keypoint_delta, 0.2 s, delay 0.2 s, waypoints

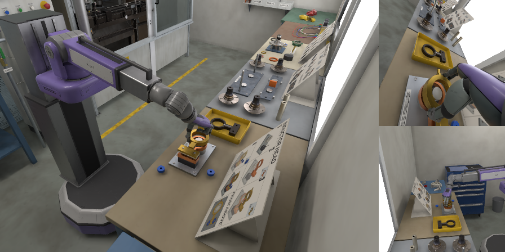R 65 642 738, 0 100 -4, 86 2 50, 80, tips 15 2 123, 23 97 121, 5 96 123, -8 29 64, -17 31 56. Camera 1594, 3 62 78, 100 -4 0

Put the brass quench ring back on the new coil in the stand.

R500509500513501508488500494t503556483i498478503m501466495r500500500l501499502
